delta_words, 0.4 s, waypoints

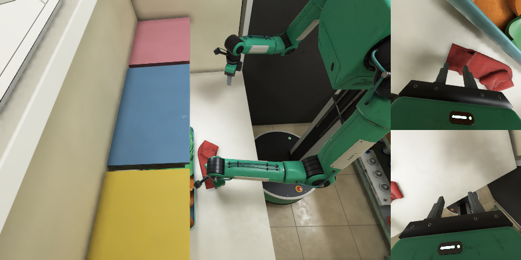R 128 826 787, 0 100 -1, 39 1 92, 60. L 14 977 283, -2 100 6, -41 -7 91, 36. Base. Camera 1027, -7 86 50, 100 8 0

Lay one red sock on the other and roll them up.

R right 0 tipaway 0 L down 20 near 10 tipaway 1 cw 11 tipleft 1 B500500500
